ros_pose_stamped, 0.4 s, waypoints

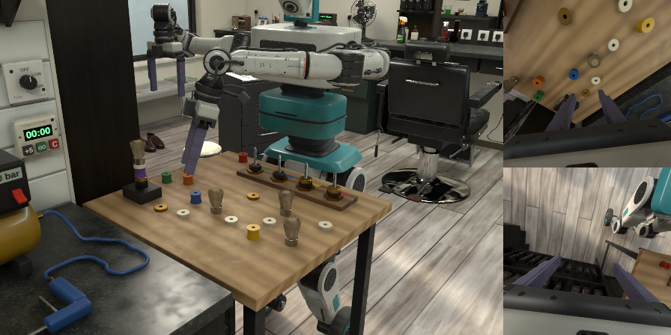R 256 -422 180, 0 0 -100, 0 100 0, 128. L 619 32 122, 23 -19 -95, 64 77 0, 56. Base. Camera 1379 803 542, -74 -56 -37, -61 80 0
right_pose: {position: {x: 0.2558, y: -0.4217, z: 0.1801}, orientation: {x: 0.000, y: -1.000, z: 0.001, w: 0.000}}
right_gripper: {position: 0.1280}
left_pose: {position: {x: 0.6189, y: 0.0324, z: 0.1222}, orientation: {x: 0.336, y: 0.930, z: -0.054, w: 0.141}}
left_gripper: {position: 0.0556}
base: {forward: 0.0000, left: 0.0000, turn_left: 0.000}

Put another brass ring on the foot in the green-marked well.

right_pose: {position: {x: 0.2559, y: -0.4217, z: 0.1802}, orientation: {x: 0.000, y: -1.000, z: 0.000, w: 0.000}}
left_pose: {position: {x: 0.6663, y: -0.0184, z: 0.1049}, orientation: {x: 0.398, y: 0.904, z: -0.062, w: 0.144}}
